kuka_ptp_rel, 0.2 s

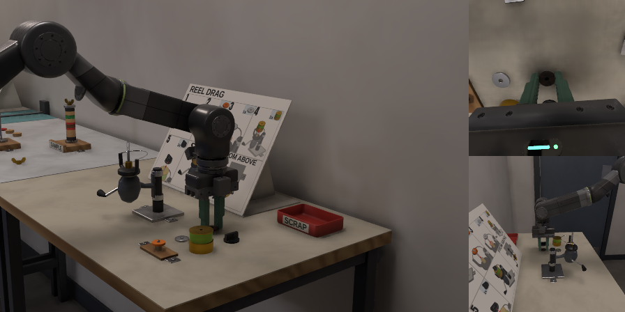R joints -13 70 38 0 72 -95, 773 99 17, 0 0 -100, 95 31 0, 26. Torso joints 488. Camera 365 -1087 469, 35 91 -23, 93 -36 1

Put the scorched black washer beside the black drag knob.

PTP_REL {A1 -0.04, A2 0.34, A3 0.07, A4 -0.02, A5 -0.31, A6 0.04}
GRIP(39.6)
